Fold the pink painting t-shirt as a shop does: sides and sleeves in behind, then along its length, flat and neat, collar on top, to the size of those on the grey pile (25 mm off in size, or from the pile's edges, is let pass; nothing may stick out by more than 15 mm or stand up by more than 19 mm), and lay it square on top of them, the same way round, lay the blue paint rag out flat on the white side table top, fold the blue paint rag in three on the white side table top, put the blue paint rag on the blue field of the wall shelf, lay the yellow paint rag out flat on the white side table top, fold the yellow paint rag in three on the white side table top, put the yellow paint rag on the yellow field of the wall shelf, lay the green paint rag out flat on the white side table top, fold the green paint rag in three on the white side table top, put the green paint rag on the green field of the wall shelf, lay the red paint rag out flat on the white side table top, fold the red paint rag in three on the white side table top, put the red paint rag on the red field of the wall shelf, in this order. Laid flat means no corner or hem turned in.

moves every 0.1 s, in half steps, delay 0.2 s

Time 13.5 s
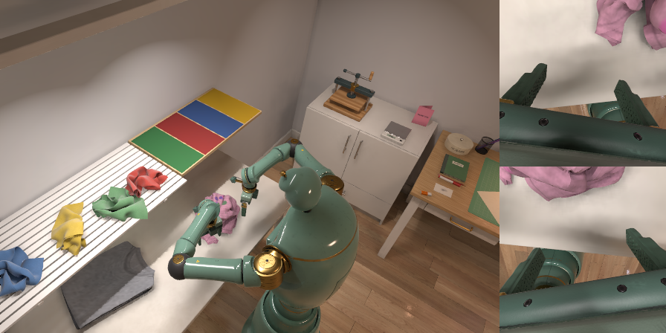C544 R527839526500600500526500596110e580782575 L484851486501600499583500556092e466791419

L495548553503486501497
L496548543501490502500
L498550532501492502500
L500548519
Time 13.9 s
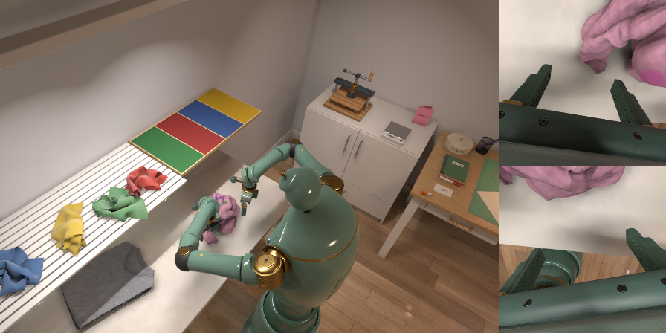C544 R527839526500600500526500596110e580782575 L483862498501600499576500565081e470798429

L502546511
L503536505
L504524502
L503512501
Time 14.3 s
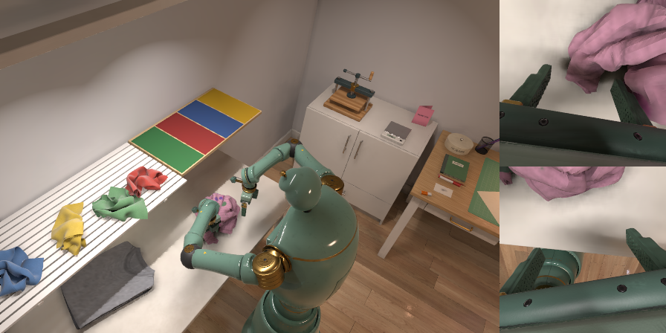C544 R527839526500600500526500596110e580782575 L483871502500600499574500567081e473803432

hold
hold
hold
L500500500
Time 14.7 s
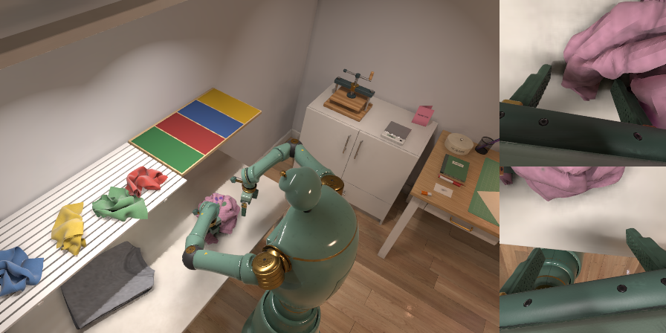C544 R527839526500600500526500596110e580782575 L483875502500600500574500567081e474805433

L498504501
L498508501
L500508500
L500506500
L500506500
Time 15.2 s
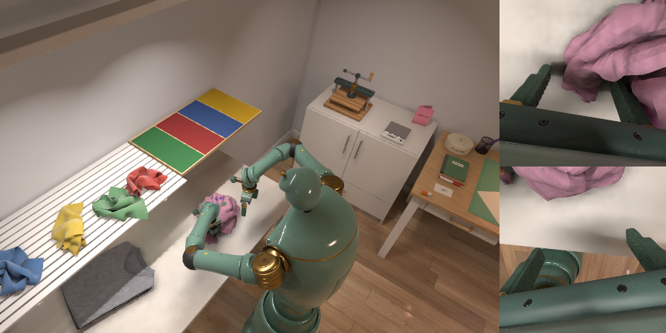C544 R527839526500600500526500596110e580782575 L483876503500600500574500567081e474805433

L500508500
L500508500
L500506500
L500506500
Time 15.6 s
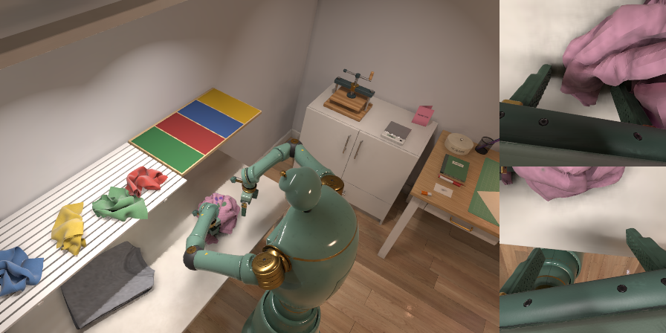C544 R527839526500600500526500596110e580782575 L483878503500600500574500567081e475807433

L500508500
L500500500
hold
hold
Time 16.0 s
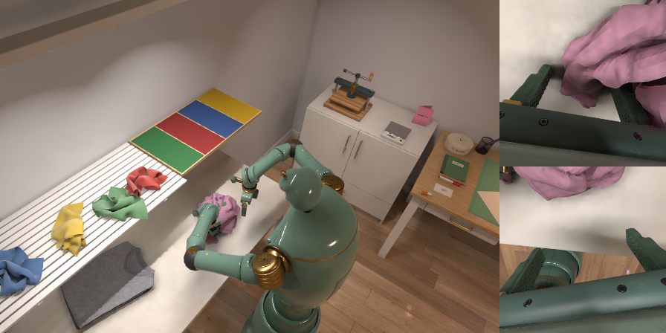C544 R528839526500600500526500596110e580782575 L483878503500600500574500567081e475807433

hold
hold
hold
L501500497500500500484
